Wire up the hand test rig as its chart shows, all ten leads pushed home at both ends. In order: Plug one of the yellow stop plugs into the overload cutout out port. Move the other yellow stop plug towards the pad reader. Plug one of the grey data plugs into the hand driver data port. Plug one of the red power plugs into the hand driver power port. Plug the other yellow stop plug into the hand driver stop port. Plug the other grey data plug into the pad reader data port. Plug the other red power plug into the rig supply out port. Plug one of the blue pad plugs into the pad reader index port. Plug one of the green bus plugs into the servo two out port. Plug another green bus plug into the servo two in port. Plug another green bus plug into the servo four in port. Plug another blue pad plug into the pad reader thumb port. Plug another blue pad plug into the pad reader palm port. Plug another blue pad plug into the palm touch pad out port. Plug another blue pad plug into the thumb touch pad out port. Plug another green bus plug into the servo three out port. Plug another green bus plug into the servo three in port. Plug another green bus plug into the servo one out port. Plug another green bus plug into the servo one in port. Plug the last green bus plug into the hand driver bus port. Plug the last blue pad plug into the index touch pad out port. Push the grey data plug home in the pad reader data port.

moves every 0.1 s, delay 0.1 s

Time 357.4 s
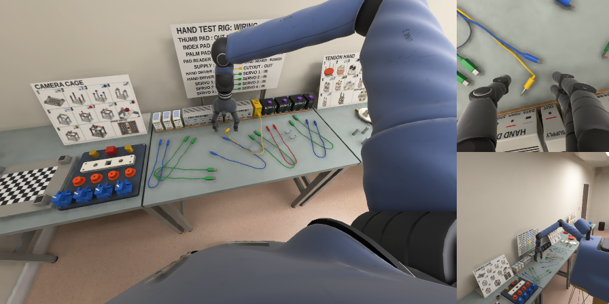C553 R500644404500600500401500511106t500432684i515560686m485561686e598521378 E488552

Rt500485495i500522494m500521494
hold
Rt500497498i500507497m500507497
R499499499500501500500t500501500i500500499
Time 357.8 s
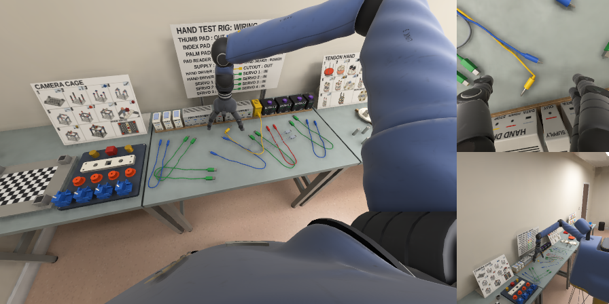C553 R500644404500600500401500511152t500409677i515589679m485588679e598521378 E488552

Rt500500499i500501499m500501499
R500500499500503500500t500504499i500496499m500497499
R500501499500504500500t500506500i500494500m500494500
R500502500501505500500t500512500i500488500m500489500
